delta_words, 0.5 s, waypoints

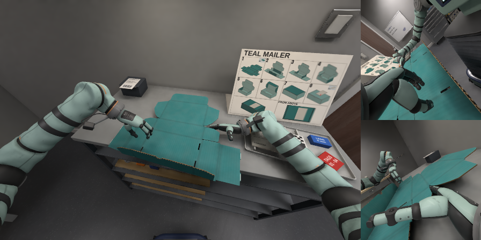R 132 397 269, -66 32 -68, -67 18 72, 81, tips 68 -22 80, 22 120 82, 3 129 86. L -147 372 278, 11 99 -2, -99 11 11, 35, tips 13 -15 104, 18 -63 105, 4 -63 105. Base. Head 0 31. Camera 1267, 0 72 70, 100 0 0

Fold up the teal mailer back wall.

R right 0 tipaway 0t500499500i500501499m500500500 L left 2 down 4 away 1 cw 2 close 1t500500500i500499500m500500500 B500500500 E499500
